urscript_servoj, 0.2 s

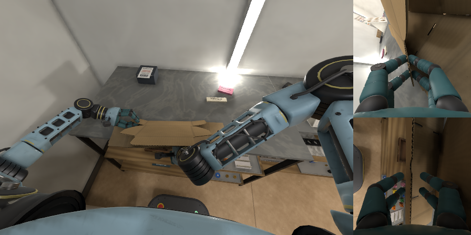R joints 104 11 -120 135 40 -70 128, 337 39 57, 53 29 -80, 81 12 58, 31, tips 19 -24 131, 19 23 131, -19 23 131, -19 -23 131. L joints 15 61 -26 87 127 -71 -65, 452 250 38, 10 -89 -45, -50 34 -80, 0, tips 19 -2 129, 19 -15 130, -19 -9 129, -19 4 129. Torso joints 605. Base. Head 7 53. Camera 126 10 538, 60 7 -80, 12 -99 0
servoj([1.8069, 0.1845, -2.0955, 2.3502, 0.7019, -1.2196, 2.2330]) # right
rq_move(185) # right
set_thumb([0.019, -0.024, 0.131]) # right
set_index([0.019, 0.023, 0.131]) # right
set_middle([-0.019, 0.023, 0.131]) # right
set_ring([-0.019, -0.023, 0.131]) # right
servoj([0.2535, 1.0682, -0.4527, 1.5191, 2.2232, -1.2408, -1.1278]) # left
rq_move(255) # left
set_thumb([0.019, -0.002, 0.129]) # left
set_index([0.019, -0.015, 0.130]) # left
set_middle([-0.019, -0.009, 0.129]) # left
set_ring([-0.019, 0.004, 0.129]) # left
set_torso([0.605])
set_base([0.000, 0.000, 0.0000])
set_head([0.1221, 0.9192])

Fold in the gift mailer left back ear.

servoj([1.8077, 0.1857, -2.0944, 2.3493, 0.7051, -1.2168, 2.2303]) # right
servoj([0.2649, 1.0608, -0.4605, 1.5073, 2.2203, -1.2489, -1.1114]) # left
set_thumb([0.018, -0.011, 0.124]) # left
set_index([0.020, 0.022, 0.106]) # left
set_middle([-0.018, 0.008, 0.121]) # left
set_ring([-0.019, -0.029, 0.100]) # left
set_base([0.000, 0.000, -0.0001])
